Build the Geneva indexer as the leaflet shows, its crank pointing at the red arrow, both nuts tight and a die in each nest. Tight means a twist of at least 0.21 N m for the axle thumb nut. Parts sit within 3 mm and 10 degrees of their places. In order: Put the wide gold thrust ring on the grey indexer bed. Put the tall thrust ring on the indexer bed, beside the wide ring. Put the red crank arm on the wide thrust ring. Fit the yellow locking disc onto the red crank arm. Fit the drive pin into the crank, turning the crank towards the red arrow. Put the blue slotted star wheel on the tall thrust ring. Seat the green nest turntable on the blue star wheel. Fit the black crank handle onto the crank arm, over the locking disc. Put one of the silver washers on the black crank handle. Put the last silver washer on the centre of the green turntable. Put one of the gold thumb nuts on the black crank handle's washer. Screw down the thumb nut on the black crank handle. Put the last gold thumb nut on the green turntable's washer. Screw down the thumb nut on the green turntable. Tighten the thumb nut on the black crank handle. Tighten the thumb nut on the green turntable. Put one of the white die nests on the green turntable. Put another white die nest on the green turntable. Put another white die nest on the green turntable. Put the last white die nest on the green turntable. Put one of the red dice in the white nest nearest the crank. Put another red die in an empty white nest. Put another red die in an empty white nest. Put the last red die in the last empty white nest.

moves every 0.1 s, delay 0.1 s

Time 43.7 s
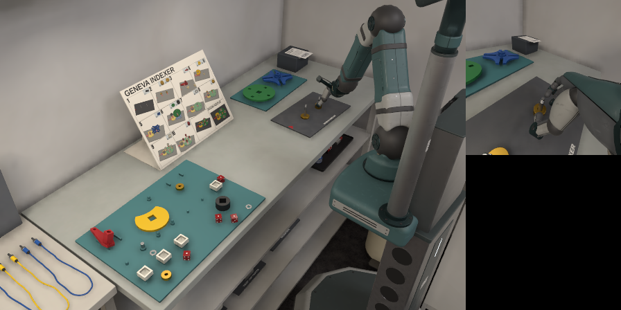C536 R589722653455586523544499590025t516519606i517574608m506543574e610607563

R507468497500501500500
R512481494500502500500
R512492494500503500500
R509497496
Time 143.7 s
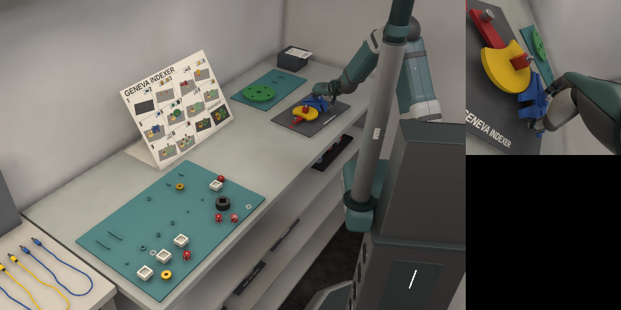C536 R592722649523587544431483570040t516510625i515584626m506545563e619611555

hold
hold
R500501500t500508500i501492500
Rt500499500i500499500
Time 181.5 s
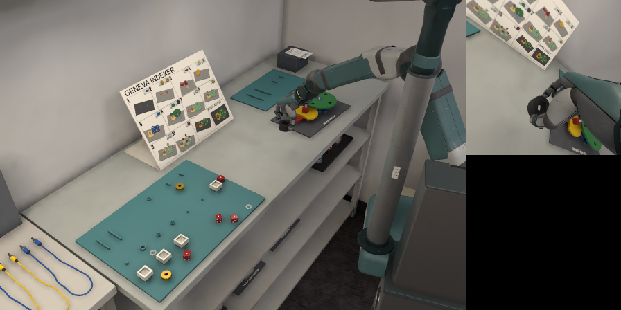C536 R545704581500600500441500581025t515519624i515574625m507545563e611609497

B540500501
R501501503 B550500502
B554500502
B550500502
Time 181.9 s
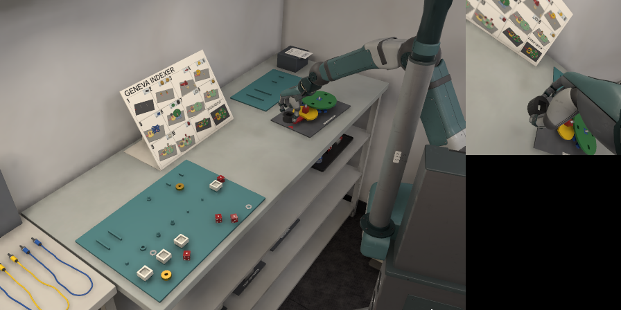C536 R551704597500600500441500580025t515519624i515574625m507545563e616609511

B540500501
B525500501
hold
hold
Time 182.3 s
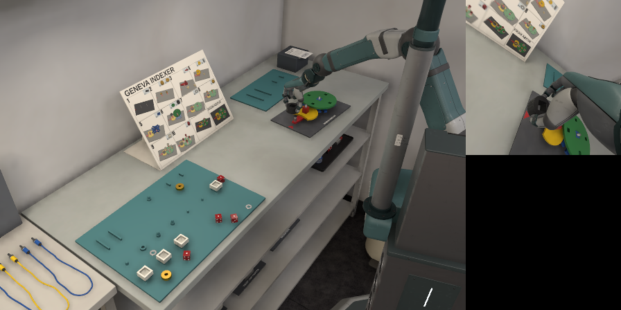C536 R555704611500600500440500580025t515519624i515574625m507545563e621609527

hold
hold
R508500510500502500500 B500500500
R515500520500504500500
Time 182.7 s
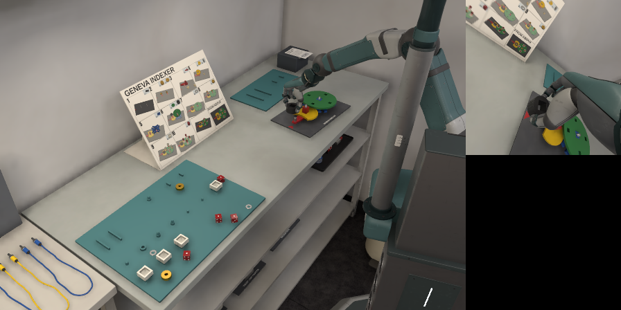C536 R555704611500600500440500580025t515519624i515574625m507545563e621609527

R523500531500507500500
R529501539500508500500
R532502542500509500500
R530503540500508500500
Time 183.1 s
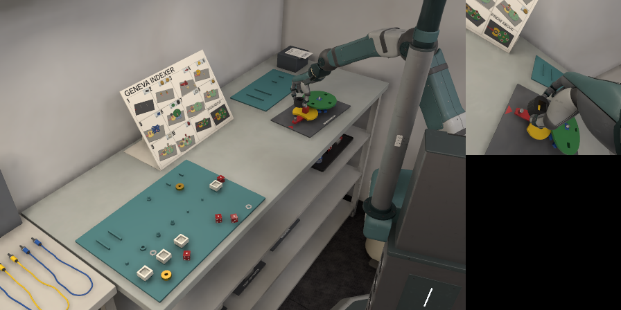C536 R565704624500600500449500586025t515519624i515574625m507545563e623612532

R521508528501505500500
R511513512501502500500
R504511503
R502507501
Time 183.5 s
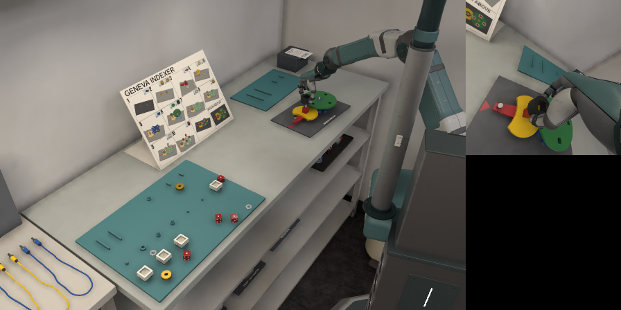C536 R572708634500600500455500589025t515519624i515574625m507545563e624616539

hold
hold
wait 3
R500501500
R500502500
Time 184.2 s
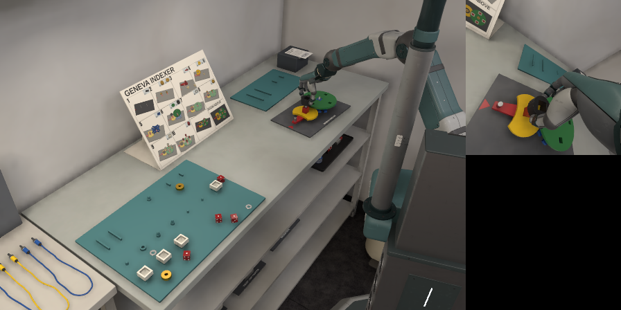C536 R572709634500600500454500589025t515519624i515574625m507545563e624616540

R500506500
R500508500
R500507500
R500505500t502516497
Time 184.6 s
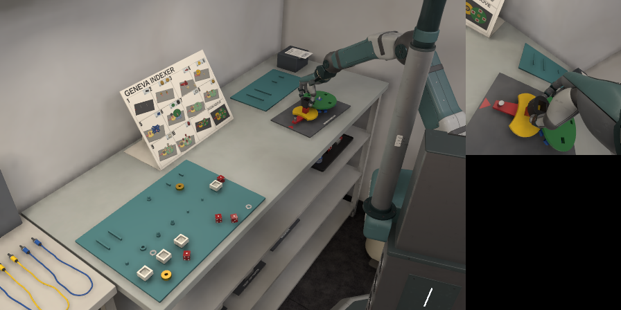C536 R572711634500600500454500589025t515519624i515574625m507545563e623617540

R500505499
R500506499
R500504500
hold
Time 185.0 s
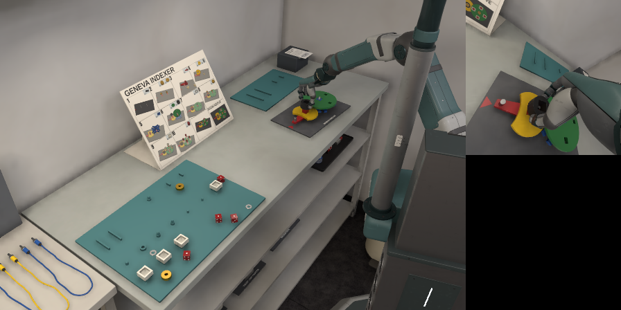C536 R572714634500600500454500589025t516519624i515574625m507545563e623618541

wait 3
R501500500
R501498500
R500498500
hold
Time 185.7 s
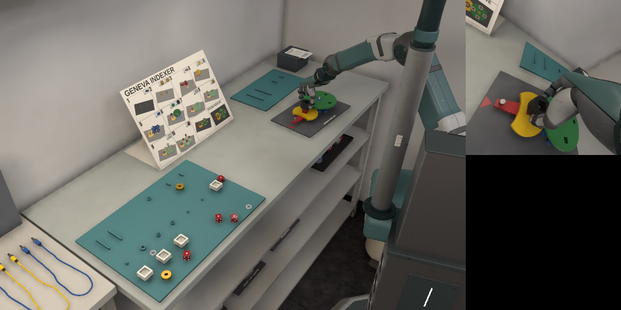C536 R572714634500600500454500589025t516519624i515574625m507545563e623618541

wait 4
R501501501
R501502501
R500503500
R500503500
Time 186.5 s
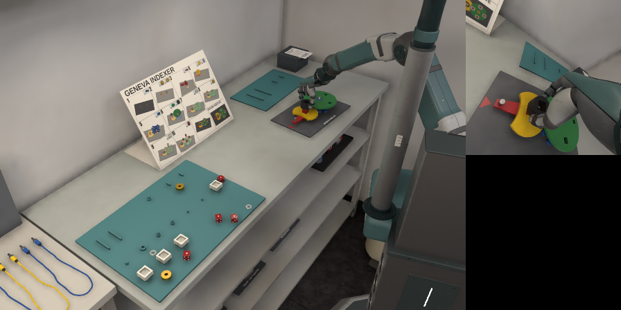C536 R572714634500600500455500589025t516519624i515574625m507545563e623618541

hold
hold
hold
hold
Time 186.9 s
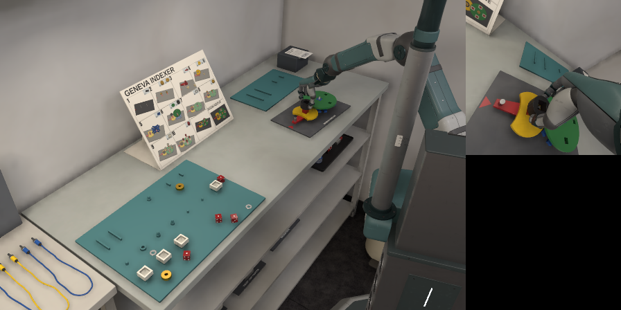C536 R572714634500600501454500589025t516519624i515574625m507545563e623618541

hold
R500505500
R500511500
R500513500
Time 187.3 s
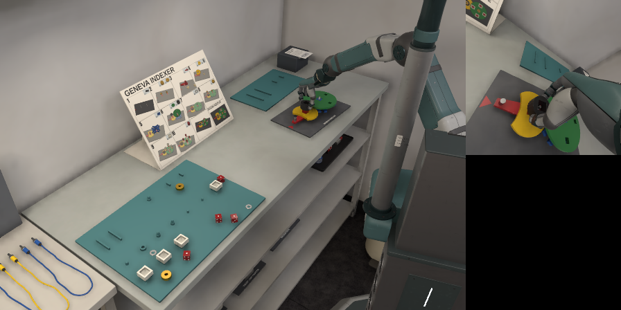C536 R572715634500600500455500589025t516519624i515574625m507545563e623619542

R500510499
R500505499
hold
hold
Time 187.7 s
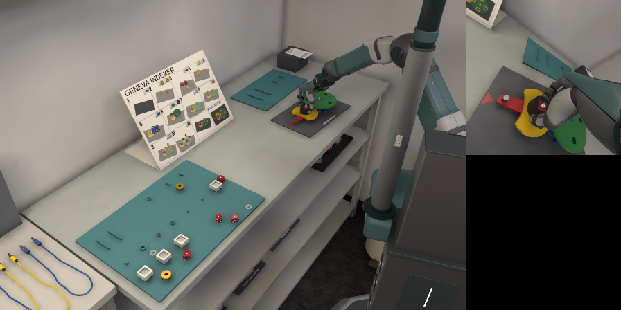C536 R572720634500600500454500589025t516519624i515574625m507545563e622620543

Rt500512498i501488498
Rt500504500i500496500
Rt500499500i500501500
Rt500497500i500503500
Rt500495500i500505500
Rt500492500i500508500m500499505
Rt500495500i500505500m500498507
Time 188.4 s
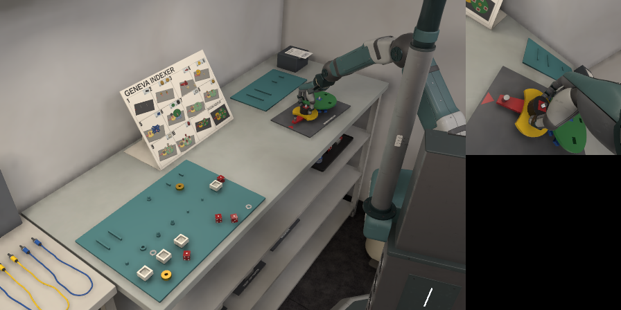C536 R572720634500600500454500589030t516516624i515577626m507545563e622620543

Rm500498508
R501499500m500500506
R501491500m500501504
R500481500t499500500
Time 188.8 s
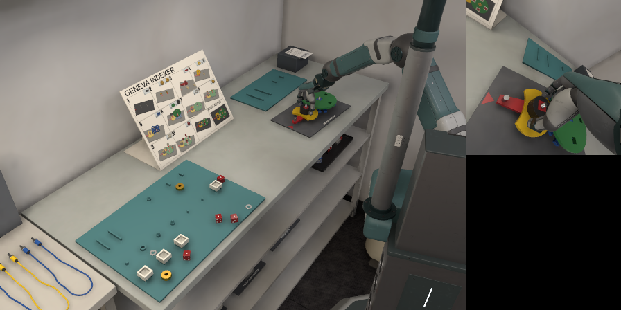C536 R572720634500600500454500589036t516511624i515582626m507543571e622620543

R501469501
R504465502500501500500m500500501
R510473505500502500500
R514485507500503500500
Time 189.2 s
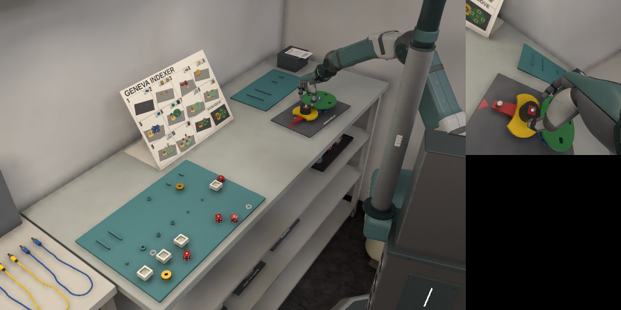C536 R573708634500600501455500589037t515511624i515582626m507544574e624616539

R512494506
R508497504499501500500
hold
R502500501500500500500
